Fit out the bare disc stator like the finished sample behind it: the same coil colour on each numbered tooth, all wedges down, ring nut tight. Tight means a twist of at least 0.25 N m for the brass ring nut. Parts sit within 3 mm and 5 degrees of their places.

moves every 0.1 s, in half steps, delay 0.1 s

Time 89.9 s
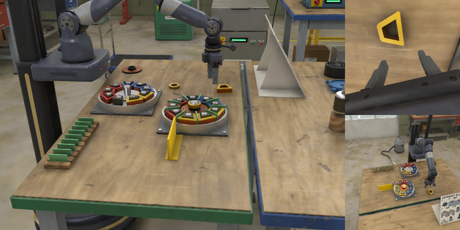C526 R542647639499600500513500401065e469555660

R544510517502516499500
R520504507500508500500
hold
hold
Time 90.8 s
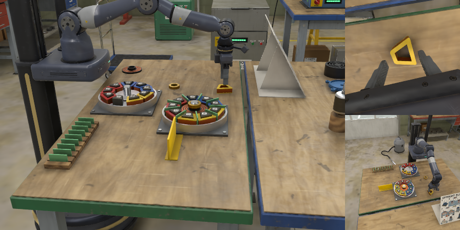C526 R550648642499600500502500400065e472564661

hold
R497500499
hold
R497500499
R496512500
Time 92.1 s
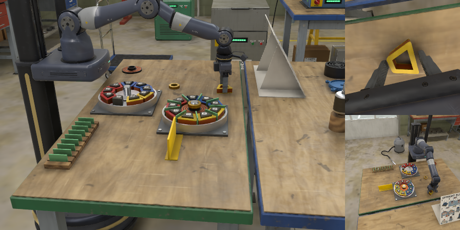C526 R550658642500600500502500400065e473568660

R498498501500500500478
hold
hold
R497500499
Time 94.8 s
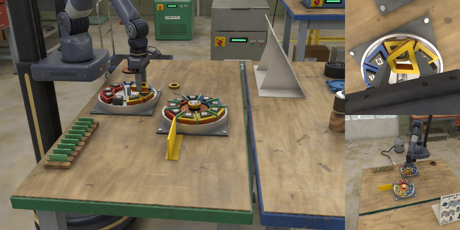C526 R457639604501600501474501403051e423512641

R408500464498508501500
R432502471499506503500
R456502481499504503500
R479502491
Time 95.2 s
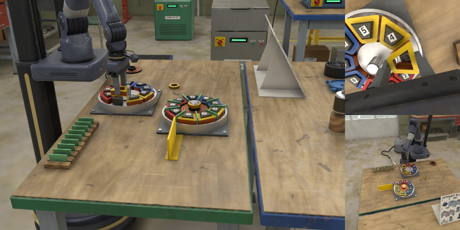C526 R441640598500600500469500405051e415511637

hold
hold
R500498500
hold
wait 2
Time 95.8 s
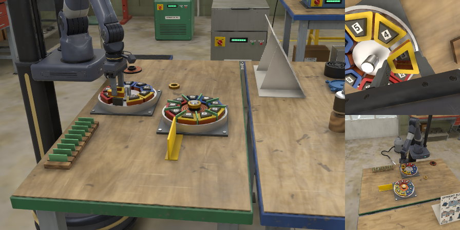C526 R440640598500600500469500405051e415511637

R501500502
hold
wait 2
R500498500500502500500
R500500500
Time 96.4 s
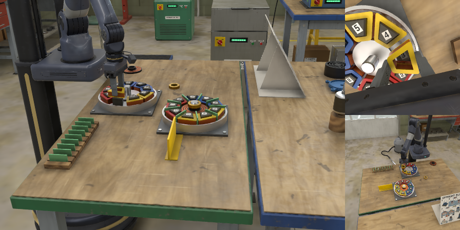C526 R441641598500600500469500405051e415511637

R500508500
R500518500
R500526500
R498532501
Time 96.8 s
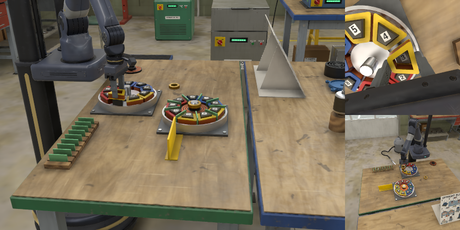C526 R441645598500600500468500405051e417514634

R498530501
R498526501
R500514500
hold
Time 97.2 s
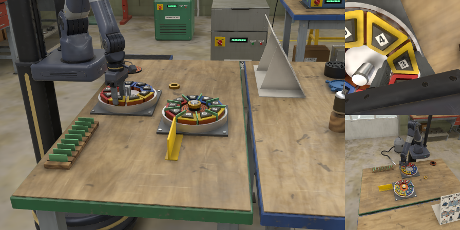C526 R441650598500600500468500405051e419517631

hold
R499498503500500500515
R499496503500500500513
R498490501
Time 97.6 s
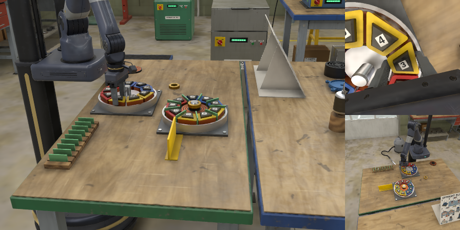C526 R441650598500600500468500405064e419517631

R500484500
R500468500
R500454500
R498450501
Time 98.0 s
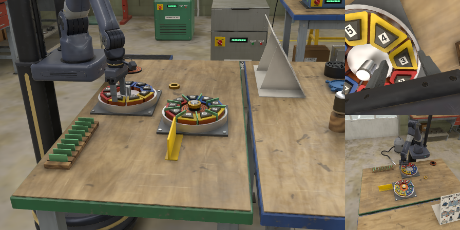C526 R441643598500600500468500405064e416513635

R498454501
R498468501
R500484500
hold
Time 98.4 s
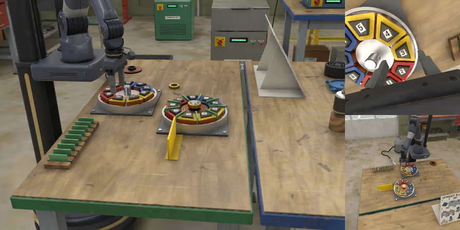C526 R441636598500600500468500405064e413509639

hold
hold
B497497500
B488488500
B477478500
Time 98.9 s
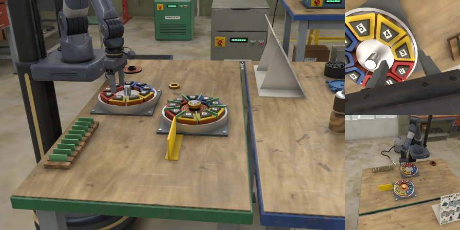C526 R440636597500600500468500405064e411509638

B471474500
B474476500
R501498502 B485485500
B493491500
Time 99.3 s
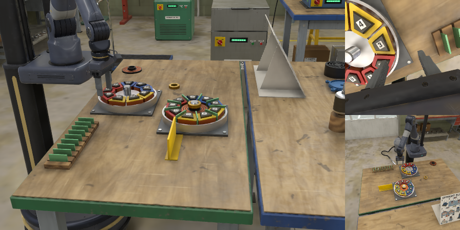C526 R428636589500600500468500405064e401509631

B494486500
R501500502 B490475500
B489470499
B491477499
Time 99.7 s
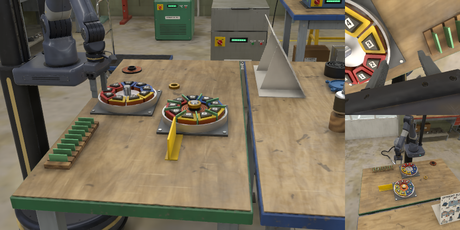C526 R423636581500600500468500405064e395509621

hold
hold
hold
hold
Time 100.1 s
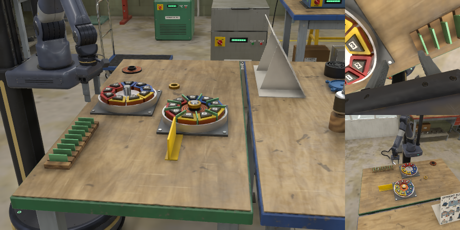C526 R421636577500600500468500405064e393509619

hold
hold
hold
R498502494500516500505
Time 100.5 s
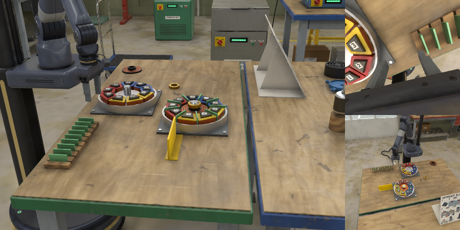C526 R421636577500600500468500405064e393509619

R495504489500536500500
R491508482500554500500
R488510477500570500500
R489512472499578498500
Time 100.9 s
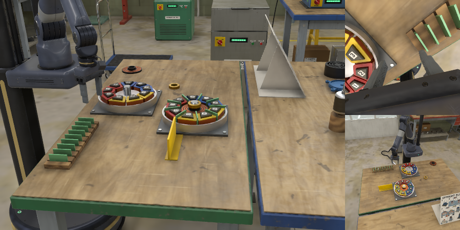C526 R419638574500600500440500420069e393511616

R489514472499580498500
R489516472500582500500
R489518474500582500500
R490516476500574500500
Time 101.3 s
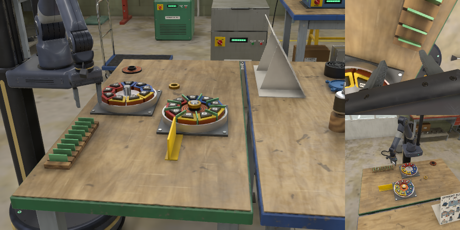C526 R417641568500600500405500468069e393514610

R492514480500562500500
R494510485498546501500
R494508491498530501500
R498504494499516498500
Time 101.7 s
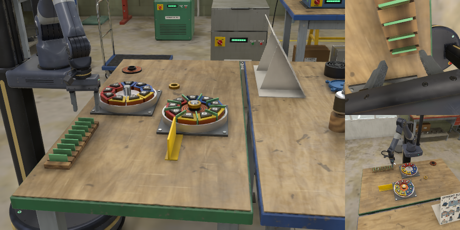C526 R415644564499600500401499510069e394517607

R499500498
hold
hold
hold
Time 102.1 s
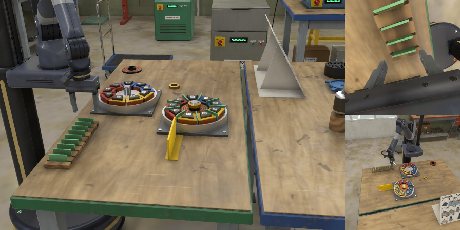C526 R415644563500600500401500514069e393517607

hold
R501498502
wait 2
R499500503
hold
R498500501
R495512498
R490524496500498500500
R492532497
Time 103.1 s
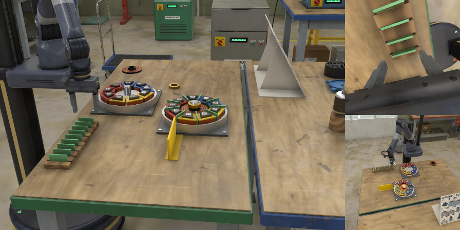C526 R415646563500600500401500514069e394518605

R498532501
R499524503
R500512500
R500504500
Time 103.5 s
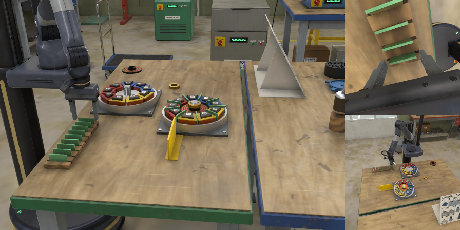C526 R414652563500600500401500514069e395521602

hold
hold
R499500503500500500479
hold
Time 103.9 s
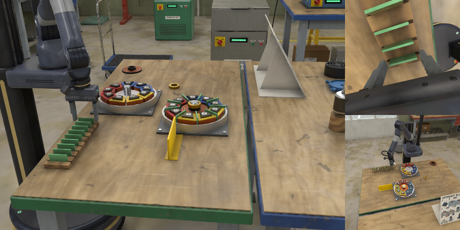C526 R414653563500600500401500514066e395521602

hold
hold
hold
hold
R500490500
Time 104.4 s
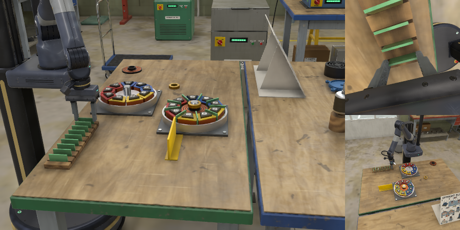C526 R414653563500600500401500514057e395521602

R500480500
R498466501
R500456506
R507452532500494500500
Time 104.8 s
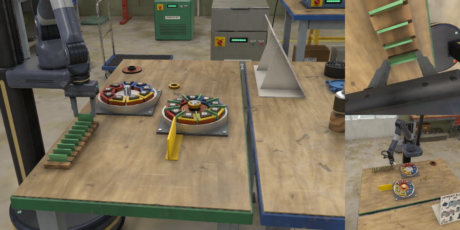C526 R414646563500600500401500514057e393517606

R517452562500488500500
R525460593500482500500
R530468615501478502500
R532478625501476502500
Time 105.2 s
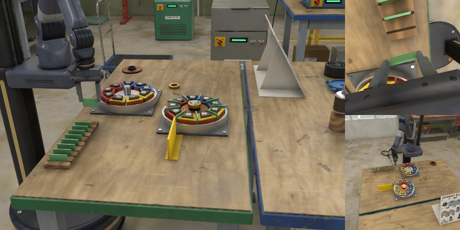C526 R419637581500600499400500501057e393508621

R532488625502474499500
R529496618502476499500
R525500604502480499500
R521506578502486499500
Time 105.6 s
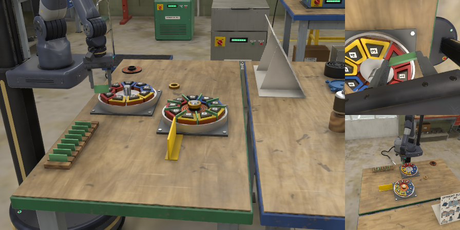C526 R425636607499600499401499484057e395503634

R514510550502490499500
R505508524
hold
R500500500
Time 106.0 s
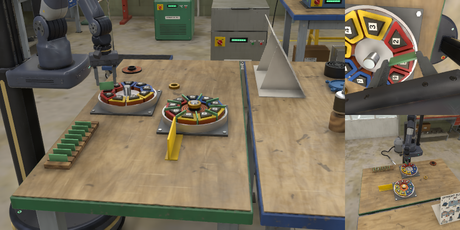C526 R427637613500600500402500479057e396503637

hold
hold
hold
R499500498
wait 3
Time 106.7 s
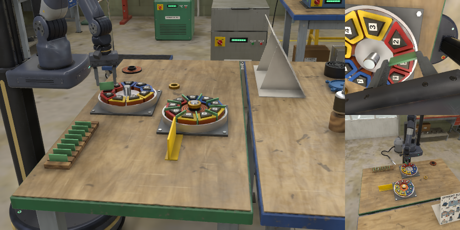C526 R427637613500600500402500479057e397504637

R497508497
R493518494
R496522495
R497522499
R500524500
